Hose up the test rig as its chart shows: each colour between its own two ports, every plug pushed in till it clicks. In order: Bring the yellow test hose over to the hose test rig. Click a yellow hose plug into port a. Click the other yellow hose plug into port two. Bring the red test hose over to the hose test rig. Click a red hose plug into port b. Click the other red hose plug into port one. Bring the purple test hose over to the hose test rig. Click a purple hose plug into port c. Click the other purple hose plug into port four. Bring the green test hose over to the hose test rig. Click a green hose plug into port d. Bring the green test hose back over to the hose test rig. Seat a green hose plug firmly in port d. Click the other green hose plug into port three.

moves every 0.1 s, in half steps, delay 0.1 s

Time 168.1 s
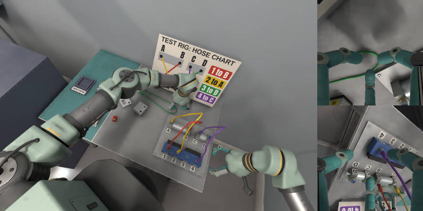C562 R576653266473596507412472538065t500460646i535520647m465520646e600597191 L543681346499600499589500454028t500522632i519489632m481489632e477603326

L493530500i498501499m502501499
L494514498i500500501m500500501
L496502500t500499499i498501499m502501499
Lt500500501i501500501m499500501
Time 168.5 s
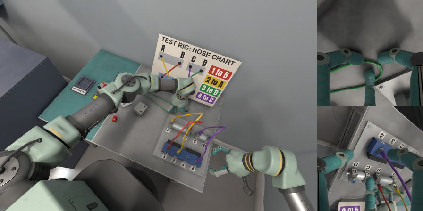C562 R576653265473596508412472538065t500460646i535520647m465520646e600597191 L542687346500600500589500455026t500521632i518490632m482490632e477608325

Lt500496500i497502501m504502500
Lm503502501
Lt500495500i496502501m504502500
Lt500496500i496502500m504502500
L496500495t500496500i499500500m504502500
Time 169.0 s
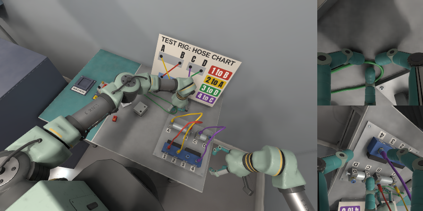C562 R576653266473596508412472538065t500460646i535520647m465520646e600597191 L542687346500600500589500455019t500517632i516491633m485491633e477608325

Lt500496500m504502500
Lt500496500m504503500
Lt500496500m504503500
Lt500496500m504503500
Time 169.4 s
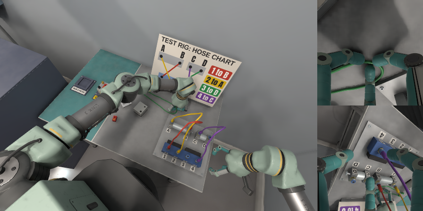C562 R576653266473596508412472538065t500460646i535520647m465520646e600597191 L542687346500600500589500455013t500512633i516490633m489494633e477608325

Lt500495500i500501500m504502500
Lt500497500i500501500m505502500
Lt500500499m505503499
Lt500498499i498501499m502502498
